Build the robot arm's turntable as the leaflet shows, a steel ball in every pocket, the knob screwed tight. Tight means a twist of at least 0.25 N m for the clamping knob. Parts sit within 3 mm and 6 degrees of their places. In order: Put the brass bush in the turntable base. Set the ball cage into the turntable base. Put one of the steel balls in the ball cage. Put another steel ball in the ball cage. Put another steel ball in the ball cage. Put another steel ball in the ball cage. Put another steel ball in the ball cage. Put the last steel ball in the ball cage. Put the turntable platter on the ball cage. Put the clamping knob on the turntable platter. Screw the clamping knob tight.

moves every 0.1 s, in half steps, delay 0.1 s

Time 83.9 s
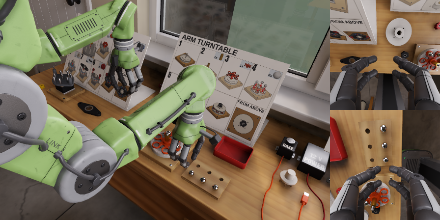C538 R520632371501600500437501423016t519485646i518517646m482516646r482484646e469573313 L472615428500600500581500441035t519526647i518474647m482474647r482525647e408564385

R471480537t500501500i500498500m500499500r500502500
Rm500500501r500501501
Rm500499500r500501500
R498498498500500500500t500498500i500502500m500502500r500498500
R500500496t500494500i500506500m500506500r500494500
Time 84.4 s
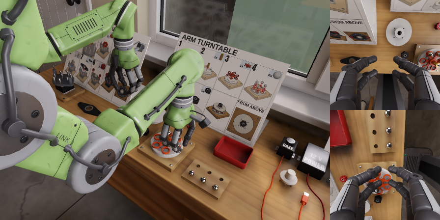C538 R515629377501600500437501422014t519485646i518515646m482515646r482485646e470573314 L472615428500600500581500441035t519526647i518474647m482474647r482525647e408564385

R503502492
R508508485
R511510479
R515514474
R520516470
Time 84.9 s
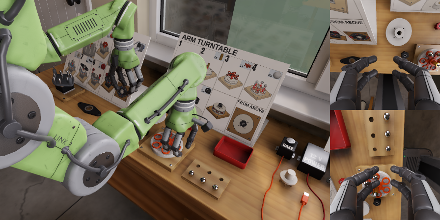C538 R517631374501600500437501422025t519479646i518521646m482521646r482479647e469573313 L472615428500600500581500441035t519526647i518474647m482474647r482525647e408564385

R520520466
R520524466500500500500
R515530474
R510534483502500500500
R503534492
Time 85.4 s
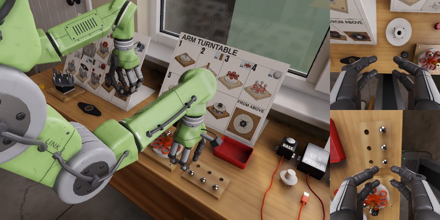C538 R522637366501600500437500422025t519479646i518521646m482521646r482479647e468574311 L472615428500600500581500441035t519526647i518474647m482474647r482525647e408564385

R500532496
R500524500
R498516500500498500500
R498508500
hold
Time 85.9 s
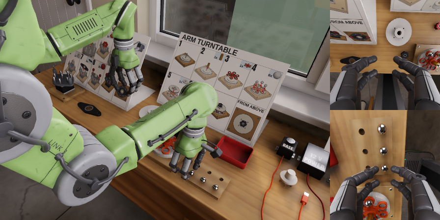C538 R523644366500600500438500422025t519479646i518521646m482521646r482479647e468575311 L472615428500600500581500441035t519526647i518474647m482474647r482525647e408564385

hold
R500500500
R500502500t500502500i500498500m500498500r500503500
Rt500504500i500496500m500495500r500505500
hold
Rt500504500i500496500m500495500r500504500
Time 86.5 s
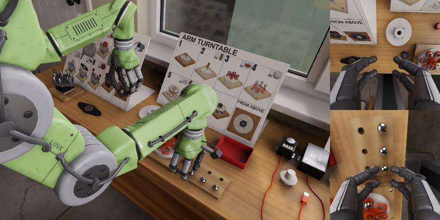C538 R523645366500600500438501422021t519482646i518519646m482519646r482482647e469575311 L472615428500600500581500441035t519526647i518474647m482474647r482525647e408564385

Rt500501500m500498499r500503499
Rm500499500r500501500
Ri500498499m500498499r500502499
Rt500501500
hold
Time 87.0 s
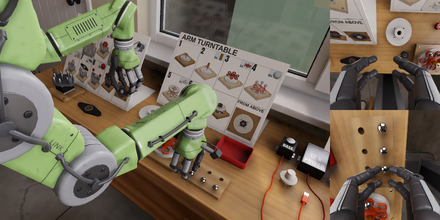C538 R523645366500600500438501422017t519483646i518516646m482515646r482486646e468575311 L472615428500600500581500441035t519526647i518474647m482474647r482525647e408564385

Ri500499500m500499500
Rr500501500
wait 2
R498494498i500498499
R500486498
R500474500
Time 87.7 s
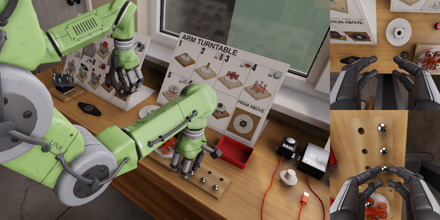C538 R523644366500600501438501421016t519484646i518515646m482514646r482487646e468575311 L472615428500600500581500441035t519526647i518474647m482474647r482525647e408564385

R498464500t500501500i500499500
R493454505
R488450515i500501501
R476456531t500501500i500499500m500499500
R466464546i500500501m500501501r500498501
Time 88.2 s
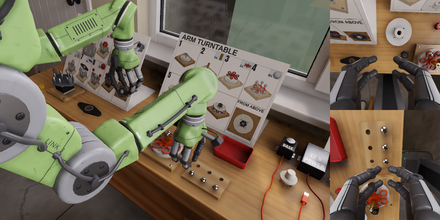C538 R521633369501600501438501422014t519485646i518515646m482514646r482487646e469573312 L472615428500600500581500441035t519526647i518474647m482474647r482525647e408564385

R459466556500498500500
R455468559
R452472563
R450480562500498502500t500499500
R448488562
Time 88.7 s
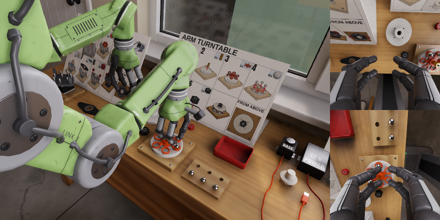C538 R509626385501600500439501421013t519485646i518515647m482514647r482486647e471572318 L472615428500600500581500441035t519526647i518474647m482474647r482525647e408564385

R465494540
R484498514
hold
hold
R503498494500500500500t500497500i500504500m500504500r500496500
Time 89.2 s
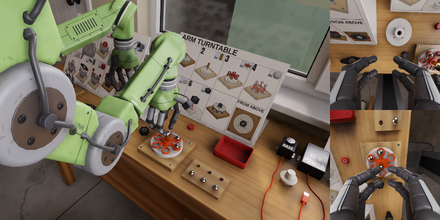C538 R504625390500600500439500421014t519485646i518515647m482514647r482486647e472572321 L472615428500600500581500441035t519526647i518474647m482474647r482525647e408564385

R505500491t500494500i500506500m500507500r500493500
R510500485t500495500m500506500r500494500
R515502478
R522502470
R524502465
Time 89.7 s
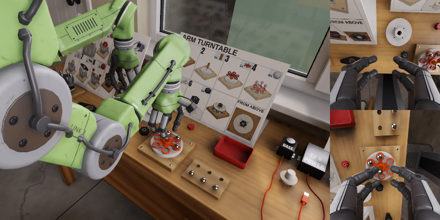C538 R508626386500600500439500420025t519479646i518521647m482521647r482479647e471572319 L472615428500600500581500441035t519526647i518474647m482474647r482525647e408564385

R529506461
R529512457500502500500
R530518455
R530520455
R530522455
